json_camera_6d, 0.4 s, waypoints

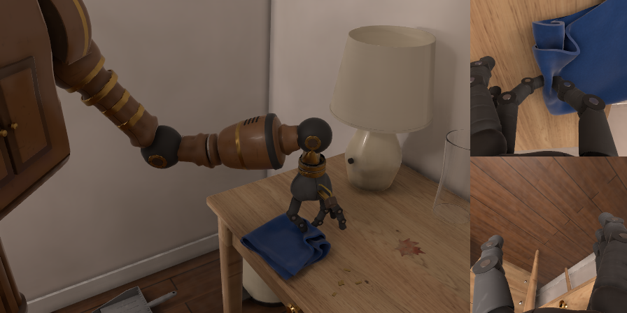R 10 478 585, 1 87 49, 27 -48 84, 126, tips 0 -75 145, 23 74 147, 0 74 147, -23 74 147. L 171 161 1089, 2 88 47, -96 16 -25, 3, tips 0 11 145, 23 -77 145, 0 -10 146, -23 -78 145. Camera 722, -1 -87 -49
{"right": {"position": [0.010, 0.478, 0.585], "rotation": [-0.964, -0.119, 0.238, 0.266, -0.475, 0.839], "gripper": 0.126, "thumb": [0.000, -0.075, 0.145], "index": [0.023, 0.074, 0.147], "middle": [0.000, 0.074, 0.147], "ring": [-0.023, 0.074, 0.147]}, "left": {"position": [0.171, 0.161, 1.089], "rotation": [0.292, 0.448, -0.845, -0.956, 0.158, -0.247], "gripper": 0.003, "thumb": [0.000, 0.011, 0.145], "index": [0.023, -0.077, 0.145], "middle": [0.000, -0.010, 0.146], "ring": [-0.023, -0.078, 0.145]}}

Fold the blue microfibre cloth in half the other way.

{"right": {"position": [0.010, 0.478, 0.585], "rotation": [-0.964, -0.119, 0.239, 0.266, -0.475, 0.839], "gripper": 0.126, "thumb": [0.000, -0.075, 0.145], "index": [0.023, 0.074, 0.147], "middle": [0.000, 0.074, 0.147], "ring": [-0.023, 0.074, 0.147]}, "left": {"position": [0.211, 0.153, 1.110], "rotation": [0.465, 0.424, -0.777, -0.885, 0.243, -0.397], "gripper": 0.000, "thumb": [0.000, -0.004, 0.137], "index": [0.023, -0.077, 0.145], "middle": [0.000, 0.013, 0.134], "ring": [-0.023, -0.078, 0.145]}}
